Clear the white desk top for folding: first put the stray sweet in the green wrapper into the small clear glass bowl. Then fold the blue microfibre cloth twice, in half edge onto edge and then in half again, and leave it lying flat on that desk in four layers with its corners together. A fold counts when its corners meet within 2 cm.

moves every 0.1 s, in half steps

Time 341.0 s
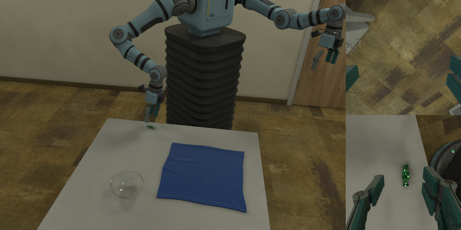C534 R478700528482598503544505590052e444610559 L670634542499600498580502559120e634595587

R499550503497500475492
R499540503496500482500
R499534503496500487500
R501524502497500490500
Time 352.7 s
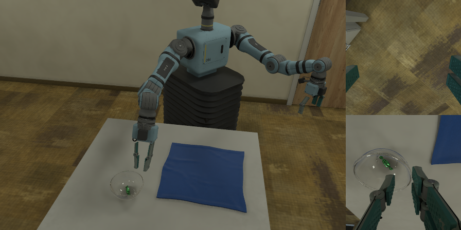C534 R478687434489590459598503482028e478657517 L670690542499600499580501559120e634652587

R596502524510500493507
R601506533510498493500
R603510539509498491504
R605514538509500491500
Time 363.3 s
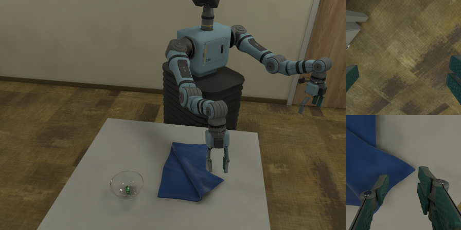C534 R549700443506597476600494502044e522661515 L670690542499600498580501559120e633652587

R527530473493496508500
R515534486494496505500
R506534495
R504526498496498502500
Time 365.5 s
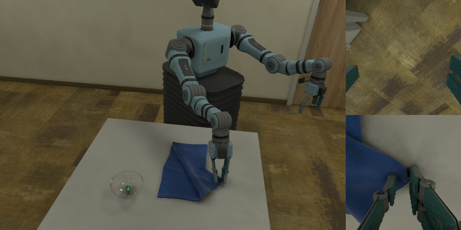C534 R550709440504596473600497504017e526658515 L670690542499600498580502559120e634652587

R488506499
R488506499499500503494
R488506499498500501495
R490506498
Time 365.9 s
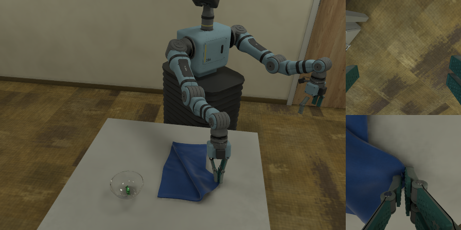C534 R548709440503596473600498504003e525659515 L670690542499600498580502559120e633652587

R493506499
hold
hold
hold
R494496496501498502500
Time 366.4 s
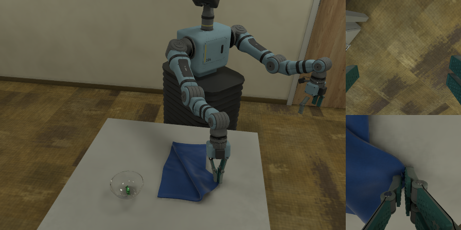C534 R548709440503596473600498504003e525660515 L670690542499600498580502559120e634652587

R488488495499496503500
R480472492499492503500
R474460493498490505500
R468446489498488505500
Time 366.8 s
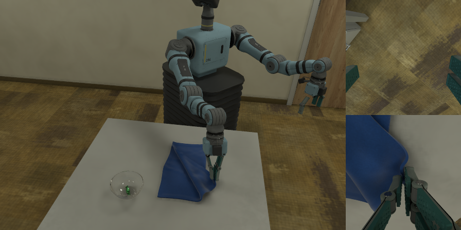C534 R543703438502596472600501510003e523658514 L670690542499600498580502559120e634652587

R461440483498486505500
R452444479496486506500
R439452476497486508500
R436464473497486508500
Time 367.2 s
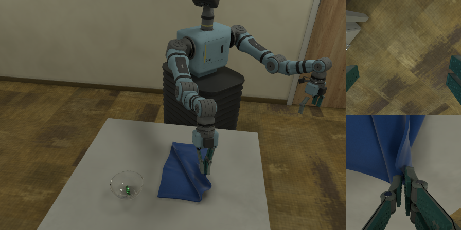C534 R532692434501596470598505520003e518652511 L670690542499600498580502559120e634652587

R433472472495486507500
R431482469493486508500
R431494469493486508500
R435506472492486506500
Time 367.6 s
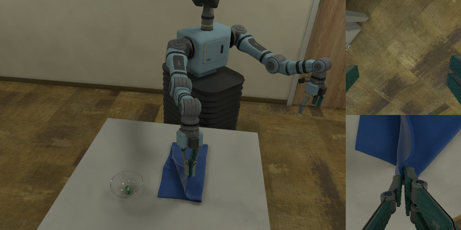C534 R518689427500594467595511530003e511645509 L670690542499600498580502559120e634652587

R437516475490488507500
R444528476490488507500
R452540479490490507500
R459546480488490508500
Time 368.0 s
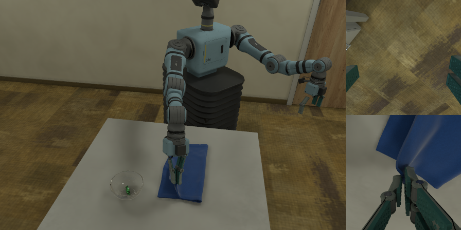C534 R507696423498592461591517537003e505646509 L670690542499600498580502559120e634652587

R463546484487492506500
R472542487489494505500
R476538492491494504500
R484526494493496504500
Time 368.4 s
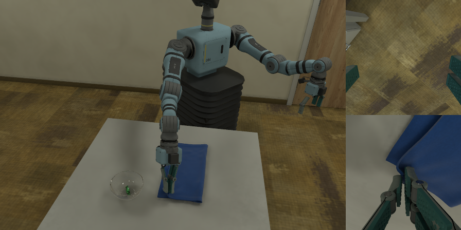C534 R501704421497589455588523541003e501652510 L670690542499600498580502559120e634652587

R491514495495498503500
R498506496
hold
hold
hold
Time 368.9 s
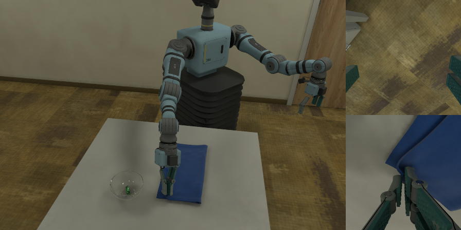C534 R500705420497588453588525540003e500653511 L670690542499600498580502559120e634652587

R500500500500500500517
hold
hold
hold
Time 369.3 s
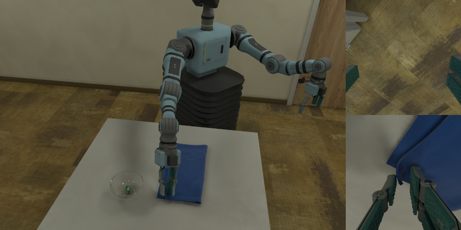C534 R500705420497588453588525540020e500653511 L670690542499600498580502559120e634652587

hold
hold
R497494499498498501500
R495486498496496502509
R492472497496492502500
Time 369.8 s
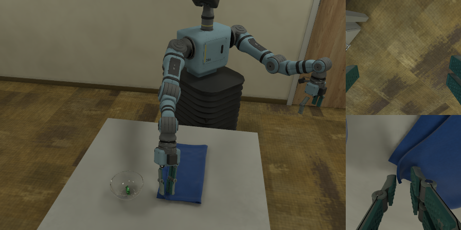C534 R500703420497588452587526542026e499654511 L670690542499600498580502559120e634652587

R489460501497486504518
R494458516501482506500
R506466535504480507504
R515478557510478506500
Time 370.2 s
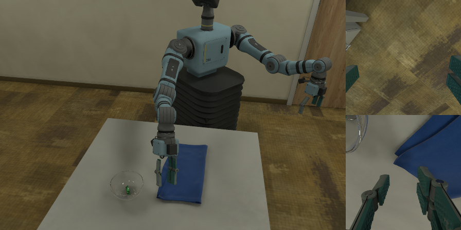C534 R500695425499588452579529553042e494658513 L670690542499600499580502559120e634652587

R523488575514474506500
R526498585516474506500
R529506591518474505500
R528508593520474504500
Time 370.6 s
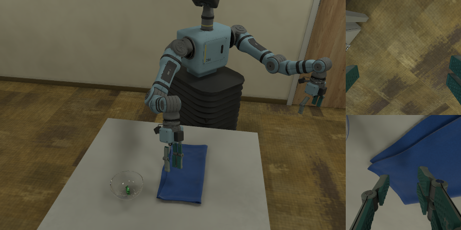C534 R507695444503592461567528569042e484666519 L670690542499600499580502559120e634652587

R525508588520474504505
R527506587517474503500
R529506588516474501500
R529510588518474500497
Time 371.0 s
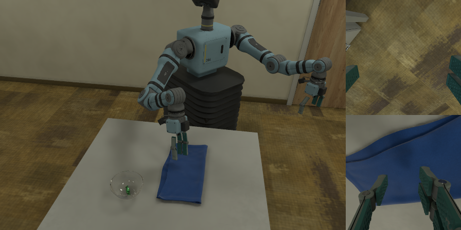C534 R513696463506595470552523582047e476669524 L670690542499600499580502559120e634652587

R528514589518474500500
R530512590515474499500
R531508587515474499500
R527510583515474499500
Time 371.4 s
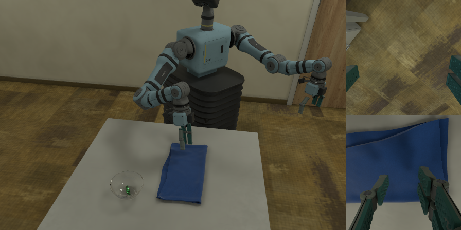C534 R520698482510597479535516592044e471670528 L670690542499600499580501559120e634652587

R523516575514476497500
R519524557513480498500
R513530536511484499500
R509534518509488500500
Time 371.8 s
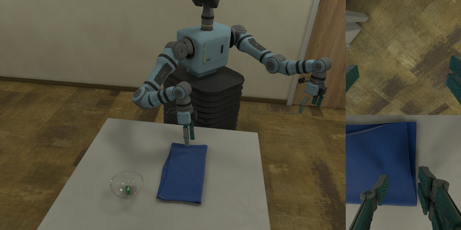C534 R524704493512598487522510597044e469672531 L670690542499600498580502559120e634652587

R506536508507492501500
R504526503505494502500
R500516500
hold
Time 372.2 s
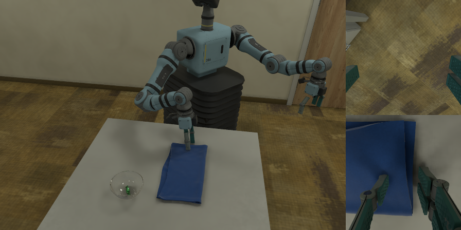C534 R524709493512599491519507598044e471676533 L670690542499600498580502559120e634652587

hold
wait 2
R500502500
R500504500
R500506500
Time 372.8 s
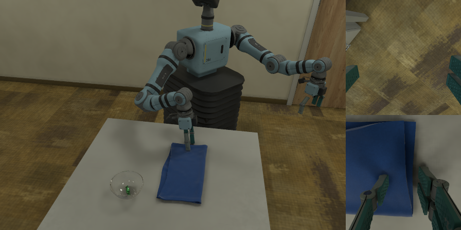C534 R524709493512599490519507598044e471677533 L670690542499600498580502559120e634652587

R500506500
hold
R499506498500500500491
R500506496
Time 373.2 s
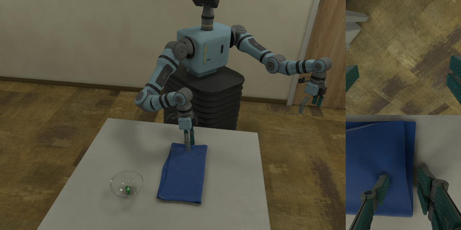C534 R524710493512599490519507598039e471677533 L670690542499600498580502559120e634652587

R498504492500500500483
R499504489
R500504491500500500490
R500504491
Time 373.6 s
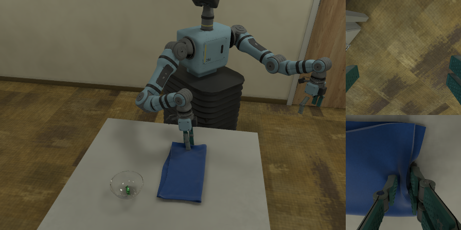C534 R524710491512599490519507598017e472677532 L670690542499600498580502559120e634652587

R498504492500500500491
R498504492
R498504492500500500494
R498504492500500500495
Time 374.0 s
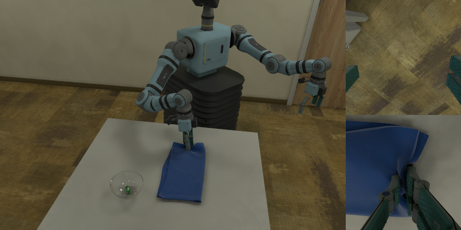C534 R524710490512599490519507598007e473677532 L670690542499600498580502559120e634652587

R498504492
hold
hold
hold
R500496496
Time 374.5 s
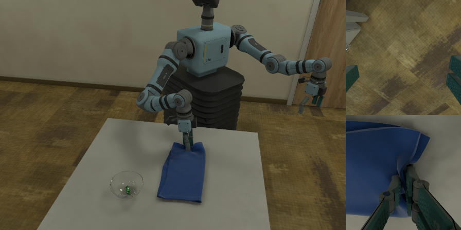C534 R524710489512599490519507598006e473677532 L670690542499600498580502559120e634652587

R500488491497500499500
R498474483494500496500
R496458478492500497500
R494446470489500496500
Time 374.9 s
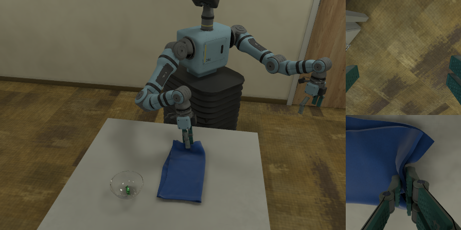C534 R523703485513598486519511598006e472674530 L670690542499600498580501559120e634652587

R492440461489500496500
R492442455489500496500
R491446449489500496500
R488452439489500496500
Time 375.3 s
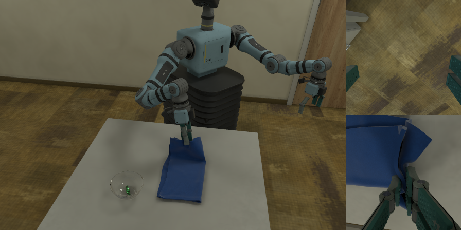C534 R521691475516597479519517597006e473667525 L670690542499600498580501559120e633652587

R486460431489500496500
R486472425491500500500
R485482418492500502500
R487492419492502506500
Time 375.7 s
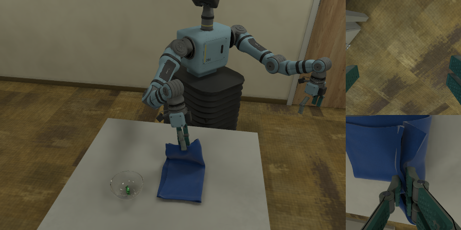C534 R517685459517596477519520596006e482664519 L670690542499600498580501559120e633652587

R488498421493502508500
R488504421494502510500
R489510423492502511500
R490522429490502512500
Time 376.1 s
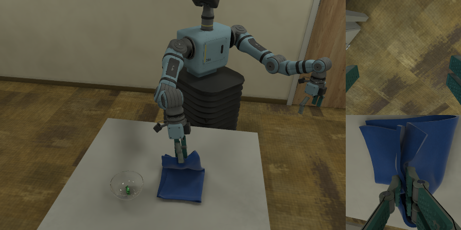C534 R515687442512596475518522596006e495656512 L670690542499600498580501559120e633652587

R489534436490502512500
R492540451491502509500
R495540462490502507500
R498530472490502507500
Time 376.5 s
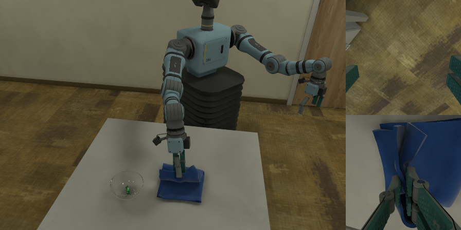C534 R513696433508596472517526595006e502649510 L670690542499600498580501559120e633652587

R498518483
R500506491
hold
hold
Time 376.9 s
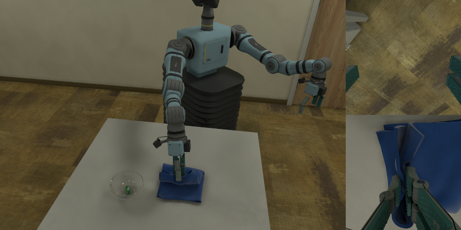C534 R513697431506595470518529594006e503649509 L670690542499600498580501559120e634652587

R500502500498500501490
hold
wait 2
R500498500
hold
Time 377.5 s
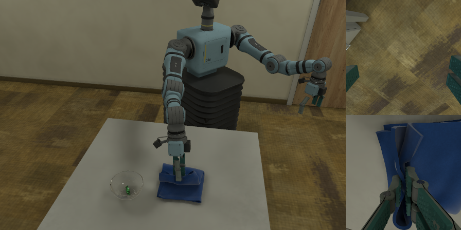C534 R513698431506595470518529594005e503649510 L670690542499600498580501559120e634652587

hold
R500508491496500500500
R499518485492500502500
R499522480487500502500
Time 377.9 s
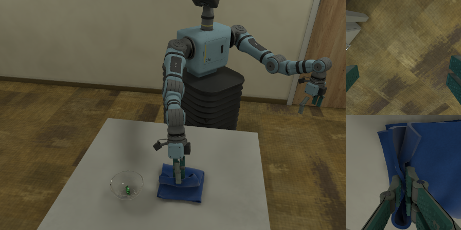C534 R513700429505594467517532593005e504649510 L670690542499600498580502559120e634652587

R501524479484500503500
R501522484487502502500
R499516489492502502500
R497508495
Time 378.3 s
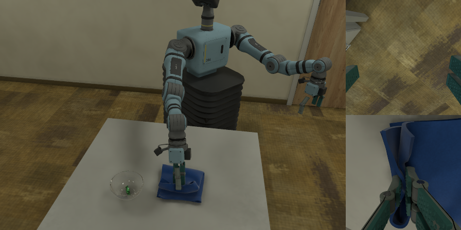C534 R513704426504592460518539590005e504653511 L670690542499600498580502559120e634652587

hold
hold
hold
R500500500500500500523
hold
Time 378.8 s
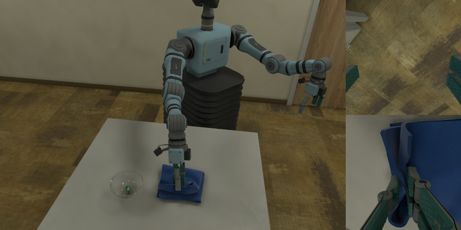C534 R513704426503592460518539590014e504653511 L670690542499600498580501559120e634652587

hold
hold
hold
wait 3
R498498492496500500503
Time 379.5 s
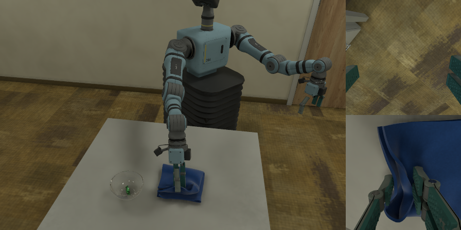C534 R513704426503591460518539590028e504654511 L670690542499600498580502559120e634652587

R496496482488500499508
R494486470482500500500
R495476462480500501508
R498454468482500500500
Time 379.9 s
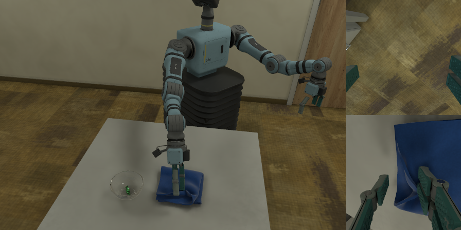C534 R512701420504586449518549585044e503653510 L670690542499600498580501559120e634652587

R496434478487500500522
R486422494
R473422509500500500530
R448434525
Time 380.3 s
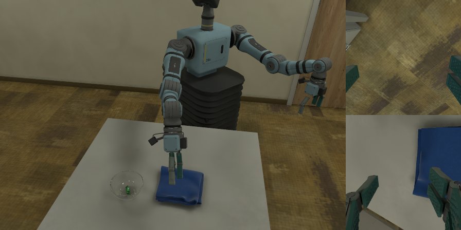C534 R508684419504584446518553583081e501650510 L670690542499600498580502559120e634652587

R428450535502500499516
R433466531
R454476520504500500500
R478486511
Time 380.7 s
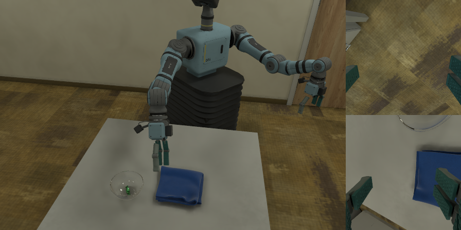C534 R495678425503585447518552584090e489652512 L670690542499600498580501559120e634652587

hold
hold
R500500500500500500500
R498500501
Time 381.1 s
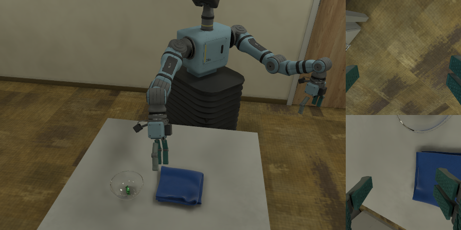C534 R495677425503585447518551584090e489651512 L670690542499600498580502559120e634652587

hold
hold
hold
hold
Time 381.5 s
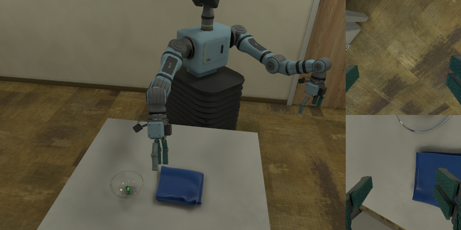C534 R495677425503585447518551584090e489651512 L670690542499600498580502559120e634652587

hold
hold
hold
hold
